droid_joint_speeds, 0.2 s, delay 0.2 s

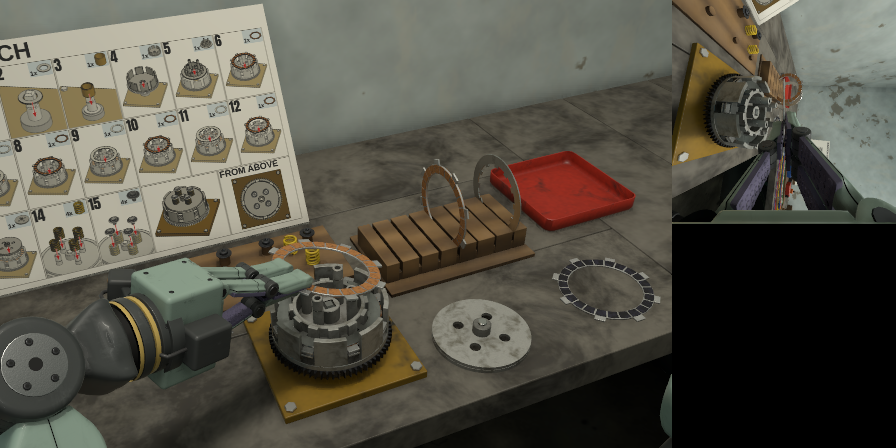R joints -88 52 57 113 54 87 -43, 619 86 133, 26 -93 -26, 7 -25 97, 1. Torso joints 569. Base. Camera 167 286 538, 71 -41 -57, -51 -86 -3

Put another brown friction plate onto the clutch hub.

[-0.02, -0.03, 0.04, 0.01, 0.06, 0.02, 0.04, 1.00, 0.000, 0.000, 0.000, 0.00]
